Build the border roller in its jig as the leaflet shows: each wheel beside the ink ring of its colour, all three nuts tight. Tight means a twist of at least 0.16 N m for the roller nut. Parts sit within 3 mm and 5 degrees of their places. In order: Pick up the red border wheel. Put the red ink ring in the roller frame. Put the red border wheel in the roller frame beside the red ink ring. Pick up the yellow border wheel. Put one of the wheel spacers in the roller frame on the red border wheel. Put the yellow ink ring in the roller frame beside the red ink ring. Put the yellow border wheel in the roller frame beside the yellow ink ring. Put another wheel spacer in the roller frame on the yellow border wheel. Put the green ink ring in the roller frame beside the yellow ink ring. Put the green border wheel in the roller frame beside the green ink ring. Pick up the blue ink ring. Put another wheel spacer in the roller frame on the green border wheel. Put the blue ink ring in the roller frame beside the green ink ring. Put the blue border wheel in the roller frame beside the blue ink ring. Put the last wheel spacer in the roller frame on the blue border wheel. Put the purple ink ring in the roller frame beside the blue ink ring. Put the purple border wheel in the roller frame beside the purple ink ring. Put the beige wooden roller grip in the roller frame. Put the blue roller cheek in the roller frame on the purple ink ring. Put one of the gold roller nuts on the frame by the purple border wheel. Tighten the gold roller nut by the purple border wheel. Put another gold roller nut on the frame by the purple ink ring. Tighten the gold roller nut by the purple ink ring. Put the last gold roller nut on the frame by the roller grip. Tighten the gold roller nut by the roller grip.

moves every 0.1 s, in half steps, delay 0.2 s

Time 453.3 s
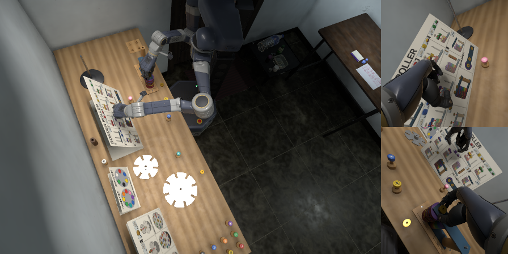C568 R479815452500600500439500421020t515530625i524565626m507566626r490540566l479539560e542802520 L450805379501600502593500463028t516483607i516423608m506457574r490460566l479461559e547730363

R501498501500506500500t501510497i499491498m499493498r500500499l500500499
R501498501500504500500t502520493i498484496m499487495r500500497l500500497
R501498501500506500500t503529488i498480494m499483493
Rt504529487i498483494r500500497l501500497
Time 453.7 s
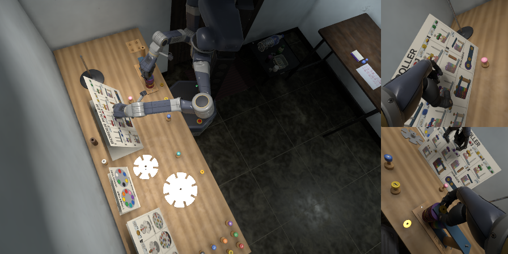C568 R479815452500600500436500423018t515532624i524564626m506565625r490540566l479539559e542802520 L450805380501600502593500463028t516483607i516423608m506457574r490460566l479461559e547730363

R503498503499504501500t504530487i497484494r500500497l501501498
R503498503499506501500l501501498
R501498501500506500500t503529487r500500497l500500498
R501498501500508500500
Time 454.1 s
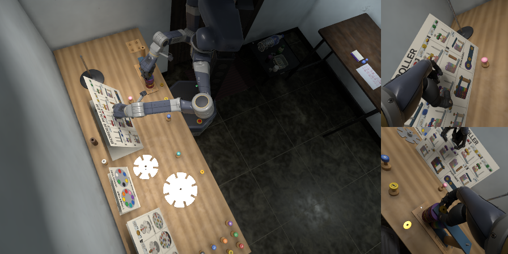C568 R479815452500600500433500426015t515533624i525562625m506564625r490540561l479540555e542802521 L450805380501600502593500463028t516483607i516423608m507457574r490460566l479461559e547729363

R501498501500510500500r500501497l500500498
R500498503500514500500
R500498503500518500500t504523491i497487495m500489495r500501498l500501498
R501498504501520501500t504520493i497488496m500490496r500501498
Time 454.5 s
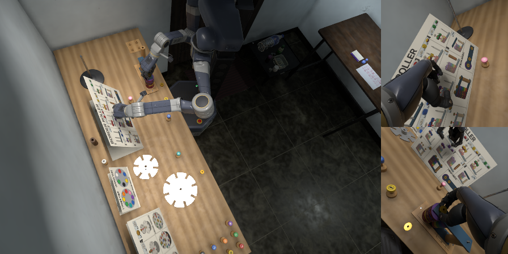C568 R479815451500600500427500432015t514533624i525562625m506564625r490541558l479540553e543802521 L450805380501600502593500463028t516483607i516423608m506457574r490460566l479461559e547730363

R501498504501520501500t505522492m500489496
R500498503500522500500t506525490i497486495m500487495r499501499l500501499
R500498503500522500500t508528488i497485494m500486493r499501499
R500498506500522500500t509529487i497484494m500485493
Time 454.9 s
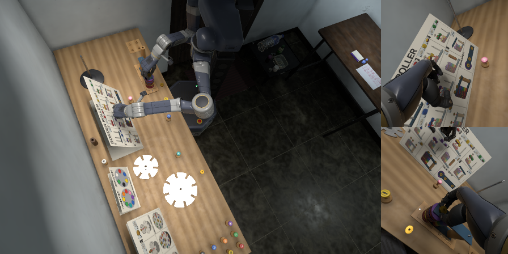C568 R480815451500600500417500444015t511533624i524561625m506564625r490542556l478541551e543801520 L450805379501600502593500463028t516483607i516423608m506457574r490460566l479461559e547730363

R500498506500520500500m499485493r500501499
R500498506500516500500
R501498504500512500500t511529487
R500498506500508500500
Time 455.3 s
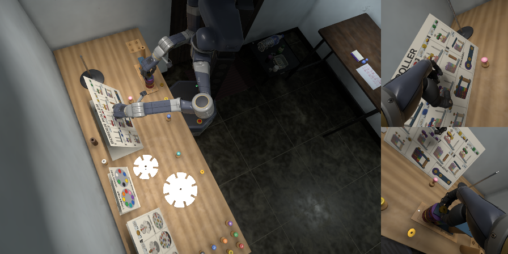C568 R480815451500600500410500456013t510534623i526560625m506564625r490543556l478542551e544801519 L450805379501600502593500463028t516483607i516423608m506457574r490460566l479461559e547729363

R500498506501508501500t513528488i495485494
R498498504501508501500
R498498504500508500500
R500498506500508500500
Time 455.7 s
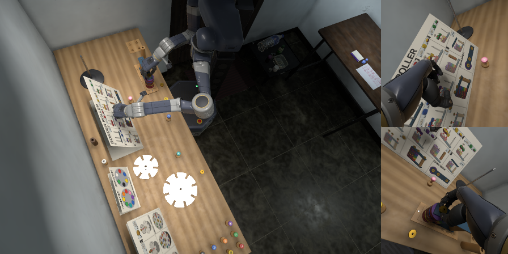C568 R480815451499600500408499460013t511534623i526560625m506564625r490543556l478542551e544801518 L450805379501600502593500463028t516483607i516423608m506457574r490460566l479461559e547729363

R503498503500500500500t514528488i495484494
hold
R500498503
hold
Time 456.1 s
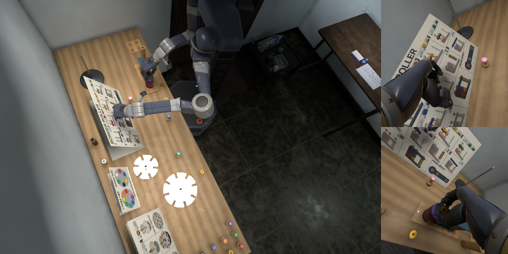C568 R480815451500600500408500461014t512534624i525561625m505564625r490543556l478542551e544801518 L450805380501600502593500463028t516483607i516423608m506457574r490460566l479461559e547729363

hold
hold
Re499498496 Le506524500
Le513552502
Le515566505
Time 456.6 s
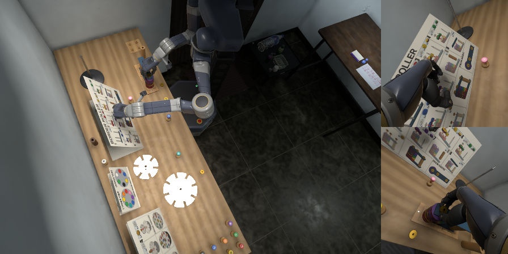C568 R480815451500600500408500461014t513534624i524561625m505564625r490543556l478542551e544801518 L450805380501600502593500463028t516483607i516423608m507457574r490460566l479461559e547731363

Le511570509
Le509572513
Le505572517
Le501572521
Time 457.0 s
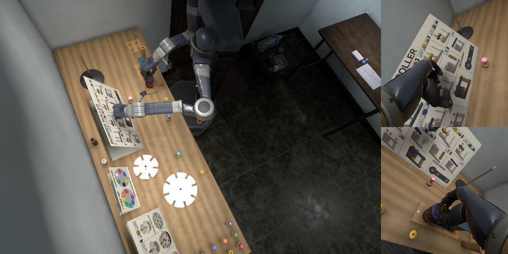C568 R480815451500600500408500461014t513534624i524561625m505564625r490543556l478542551e544801518 L450805379501600502593500463028t516483607i516423608m506457574r490460566l479461559e550747365

Le495568524
Rt512529487i496483493 Le490568528
Le486568532
Le483564535
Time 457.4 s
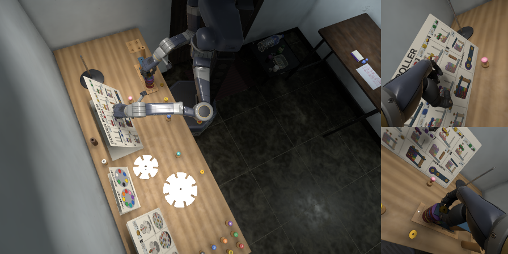C568 R480815451500600500408500461014t514534624i524561625m505564625r490543556l478542551e544801518 L450805379501600502593500463028t516483607i516423608m506457574r490460566l479461559e550762370

Le480558537
Le476554539
Le473550539
Le472544540
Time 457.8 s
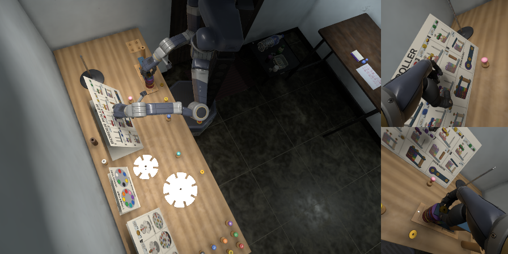C568 R480815451500600500408500461014t514533624i524561625m505564625r490543556l478542551e544801518 L450805379501600502593500463028t516483607i516423608m506457574r490460566l479461559e547773377

Le470540541
Le467536541
Le466532540
Le466526540
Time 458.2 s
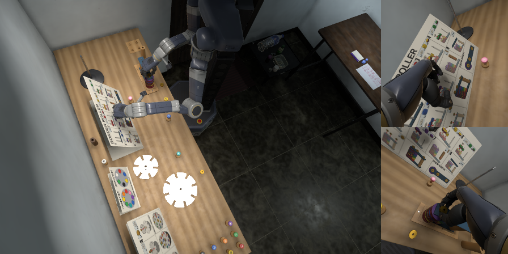C568 R480815451500600500408500461014t514533624i524561625m505564625r490543556l478542551e544801518 L450805379501600502593500463028t516483607i516423608m506457574r490460566l479461559e539785388

Rt507517494i498490496m500491496 L501494501500496500500e475520532
Rt501502500i500499500m500499500 L503490500500488500500e489510518
Rt500499500i500501500m500501500 L504486496497478500500
Rt500498500i499503500m500503500 L509484492497470500500
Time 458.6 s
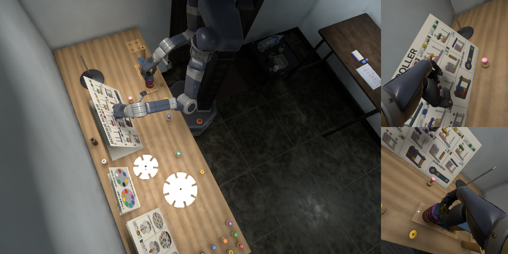C568 R480815451500600500408500461015t514533624i524561625m505564625r490543556l478542551e544801518 L450805379501600503593500464028t516483607i516423608m506457574r490460566l479461559e534790394

Rt501497500i499504500m500504500 L515486489500464500500
Rt501493500i499507500m500507500r500499502l500499501 L519490485500462500500
R503490503t501492500i500506500m501504500r500499504l500499504 L523496484500464500500
R504470502t501495500i500504500m501501500r500497504l500499503 L526500484499464501500
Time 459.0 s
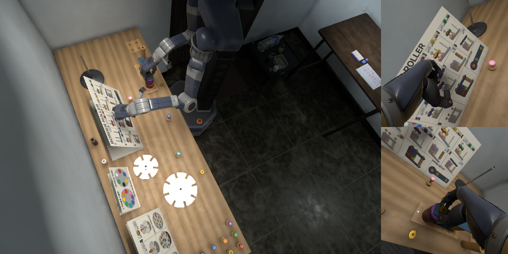C568 R479815451500600500408500462023t514529624i524566626m505568625r490543556l478542551e544801518 L453802377501600502599500489028t516483607i516423608m506457574r490460566l479461559e536793398

R503458503500504500500i500501500r500499505l501499505 L530502483499464501500
R501460510500514500500i500499500 L532502481499464499500
R498470515500524500500r500500502l500500503 L533502480499464499500
R499478517500532500500r500500502l500500502 L533504480500464500500
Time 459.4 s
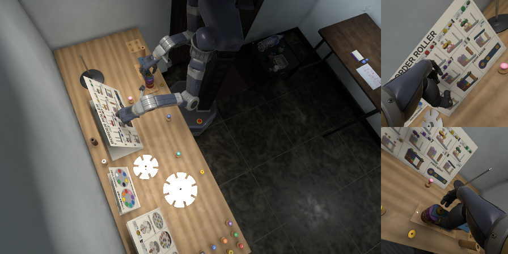C568 R479808452500600500407500464033t515523624i524571626m506570625r490540561l478540556e544799513 L458802373499600502598500518028t516483607i516423608m507457574r490460566l479461559e540796404

R505486517500536500500r500500502 L535506479500464500500
R508494517500536500500r500500502 L535508479499464499500
R509500519500536500500r500500502l501500501 L536508480499464499500
R511502517500536500500r500500502 L538508479500464500500
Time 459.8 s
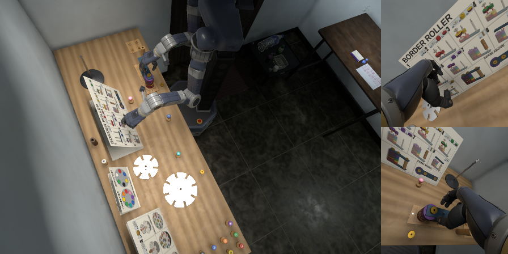C568 R480804455500600499401500489032t515523624i524570626m506570625r490541564l478540558e545797510 L466804367499600501589500545028t516483607i516423608m506457574r490460566l479461559e542799410

R512506516501536499500l500499501 L540508479500464500500
R514508515501538499500l500499501e512492483 L542510478499464499500
R514510515500538500500e513492485 L543510476499464499500
R517510512500536500500 L543510476500464500500
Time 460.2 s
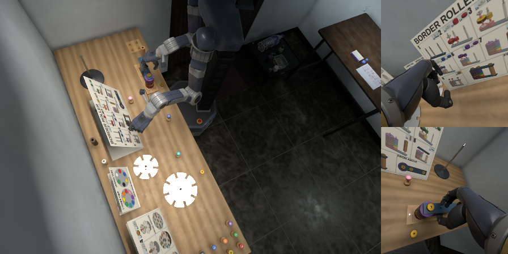C568 R482805459500600500401500517032t515523624i524570626m506570625r490540566l479539559e547796508 L474806362499600501573500568028t516483607i516423608m506457574r490460566l479461559e544801415

R518510511500536500500 L543508476500464500500
R519512509500536500500 L545506475499464499500
R524512505501536499500 L545508475499464499500
R527512500501538499500 L548508475500464500500
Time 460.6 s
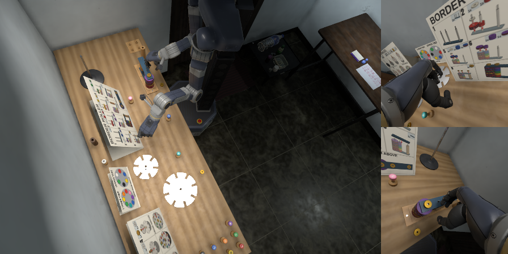C568 R485808461500600499410500544032t515523624i524570626m506570625r490540566l479539560e549794505 L484808356499600501551500586028t516483607i516423608m506457574r490460566l479461559e546803419

R530516491500538500500 L549508474500464500500
R536520480500536500500e520476471 L551510475499464499500
R538530473500536500500e525470466 L551510475499464499500
R535548476500536500500e517474471 L552508474500464500500
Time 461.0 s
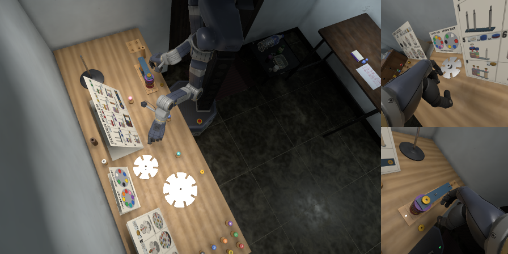C568 R490811460500600500425500566032t515523624i524570626m506570625r490540566l479539560e550792502 L493810351499600501529500596028t516483607i516423608m506457574r490460566l479461559e546803421

R526566481500536500500e505482479 L553506475500464500500
R515582489500536500500 L552506474499464499500
R507582496500530500500 L552508474499464499500
R504566499499518501500 L555510474500464500500
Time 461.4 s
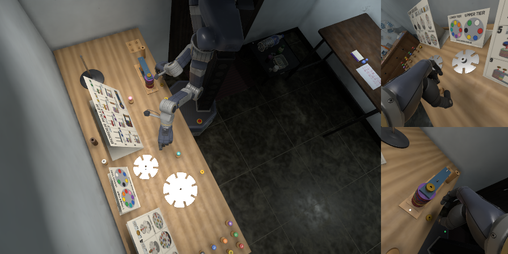C568 R498824454500600501449499586032t515523624i524570626m506570625r490540566l479539560e553786495 L506813344499600500497500600028t516483607i516423608m506457574r490460566l479461559e546803422

R504544502497510500500 L558510474500462500500
R504520504 L556508475500464500500
L556508475499464499500
L556510475499464499500
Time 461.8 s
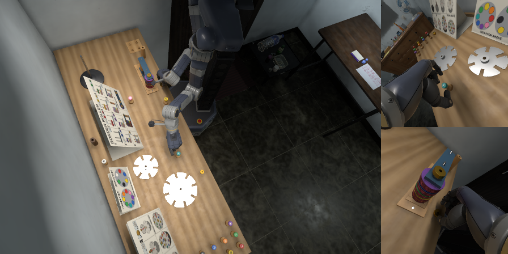C568 R498837454500600500461500592032t515523624i524570626m506570625r490540566l479539560e552786494 L518815337499600500469500595028t516483607i516423608m506457574r490460566l479461559e546803420

L555512474500464500500
L551514472500464500500
L545514475500468500500e504492475
L532512481501476499500
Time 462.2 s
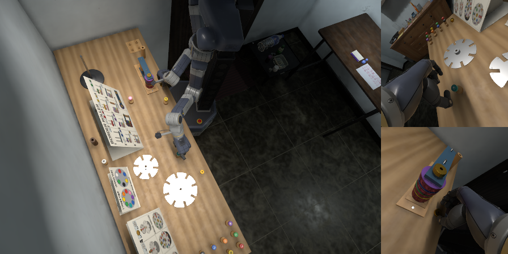C568 R498837454500600500461500592032t515523624i524570626m506570625r490540566l479539560e552786494 L528818332499600500447500585028t516483607i516423608m506457574r490460566l479461559e546802418

L519506491499486499500
L507500499499494499500
hold
L501498501
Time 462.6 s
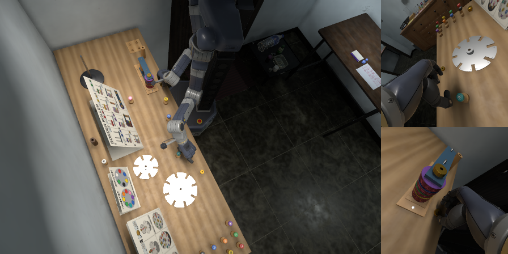C568 R498837454500600500461500592032t515523624i524570626m506570625r490540566l479539560e552786494 L536821327500600500431500573028t516483607i516423608m506457574r490460566l479461559e546801413

L501500501
R503506500t500497500i500504500m500504500
R503522500
R503532503500498500500
